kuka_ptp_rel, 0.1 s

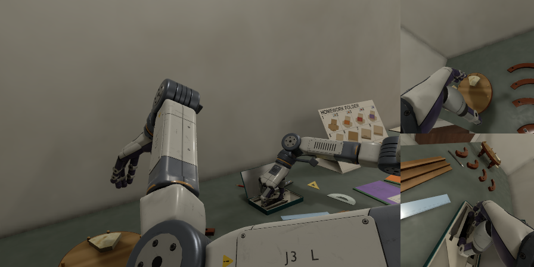R joints 14 52 -5 72 87 -76 -81, 494 -474 769, 6 -3 -100, 45 89 0, 37, tips 15 11 114, 15 83 116, 6 43 74, -10 41 66, -22 39 59. L joints 67 8 -52 84 28 -97 50, 649 6 1016, 0 0 -100, -100 0 0, 96, tips 15 12 123, 21 -106 124, 4 -106 125, -13 -107 122, -28 -104 102. Torso joints 690. Base. Camera 232 476 1296, 48 -84 -26, -87 -49 -4

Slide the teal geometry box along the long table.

R: PTP_REL {A1 -0.19, A2 -0.25, A3 0.14, A4 0.40, A5 -0.30, A6 0.72, A7 1.38}
R: GRIP(39.4)
